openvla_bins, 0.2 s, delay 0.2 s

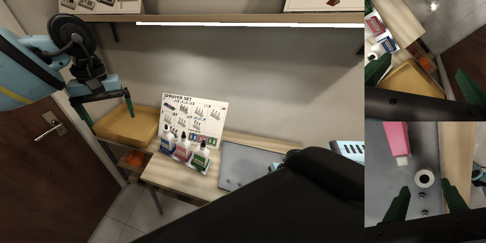R 384 297 533, 0 76 64, -21 63 -75, 53. L -220 -13 379, 0 76 65, -93 24 -28, 110. Base. Camera 640, 0 -76 -65

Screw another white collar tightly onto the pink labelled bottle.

128 131 130 128 128 128 124 128 128 128 128 128 128 255 128 128 128
